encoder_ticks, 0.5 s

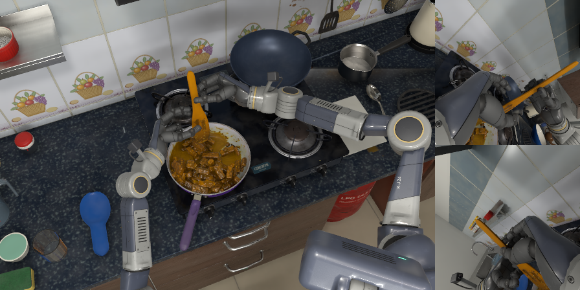R joints 28 109 -111 69 -128 -24 -32, 653 40 430, -7 100 -3, 100 7 5, 0, tips 15 38 124, 21 54 126, 4 51 126, -12 48 120, -27 49 109. L joints 35 56 -45 81 89 -44 57, 640 67 358, 7 -100 1, -99 -7 14, 53, tips 15 -13 124, 23 -80 125, 6 -82 125, -10 -40 66, -21 -39 59. Torso joints 601. Base. Camera -46 237 1351, 50 -18 -85, -37 -93 -2
2362,3286,791,2828,586,1770,1690,0,15,38,124,21,54,126,4,51,126,-12,48,120,-27,49,109,2443,2682,1534,2966,3063,1542,2693,53,15,-13,124,23,-80,125,6,-82,125,-10,-40,66,-21,-39,59,601,0,0,2048

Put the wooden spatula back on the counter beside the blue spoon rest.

2362,3286,791,2828,586,1770,1690,0,10,63,112,20,38,119,4,45,123,-11,41,116,-27,49,109,2432,2684,1529,2971,3045,1554,2712,32,15,-23,124,23,-70,125,6,-70,125,-10,-40,66,-21,-39,59,601,0,0,2048
